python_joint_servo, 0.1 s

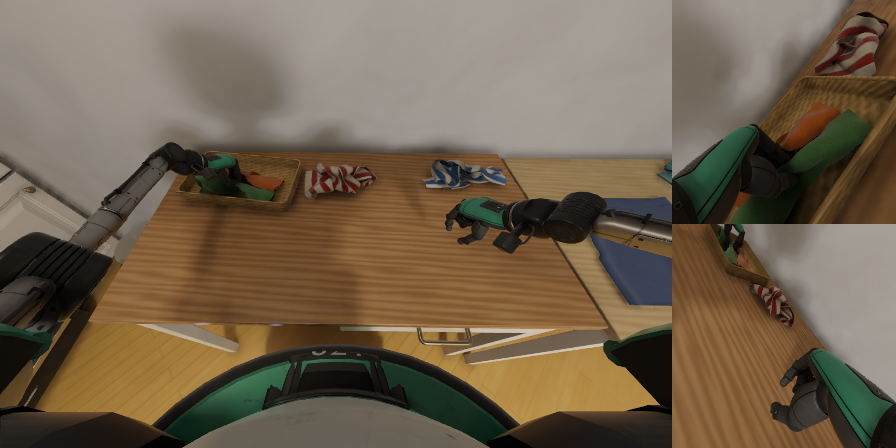R joints 39 92 -65 125 61 -27 19, 393 -294 922, 5 2 -100, 88 46 5, 13, tips 15 27 124, 15 67 125, 6 43 74, -10 40 66, -21 40 59. L joints 47 37 -37 51 77 -47 -42, 635 327 855, 9 -5 -99, -86 49 -11, 1, tips 17 -34 126, 22 -52 126, 3 -49 126, -13 -47 121, -28 -81 109. Torso joints 334. Base. Head 0 52. Camera 94 0 1381, 58 0 -81, 0 -100 0
right.servo_j([0.681, 1.607, -1.129, 2.182, 1.064, -0.473, 0.328])
right.gripper.move(0.013)
right.move_thumb(0.015, 0.027, 0.124)
right.move_index(0.015, 0.067, 0.125)
right.move_middle(0.006, 0.043, 0.074)
right.move_ring(-0.010, 0.040, 0.066)
right.move_little(-0.021, 0.040, 0.059)
left.servo_j([0.814, 0.637, -0.641, 0.898, 1.344, -0.819, -0.727])
left.gripper.move(0.001)
left.move_thumb(0.017, -0.034, 0.126)
left.move_index(0.022, -0.052, 0.126)
left.move_middle(0.003, -0.049, 0.126)
left.move_ring(-0.013, -0.047, 0.121)
left.move_little(-0.028, -0.081, 0.109)
torso.move(0.334)
base.move(0.000, 0.000, 0.000)
head.move(-0.001, 0.906)

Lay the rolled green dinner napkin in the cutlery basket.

left.servo_j([0.836, 0.617, -0.650, 0.854, 1.338, -0.829, -0.739])
left.gripper.move(0.000)
left.move_thumb(0.016, -0.047, 0.122)
left.move_index(0.021, -0.044, 0.124)
left.move_middle(0.004, -0.045, 0.124)
left.move_ring(-0.012, -0.046, 0.122)
left.move_little(-0.028, -0.082, 0.109)
head.move(0.000, 0.905)
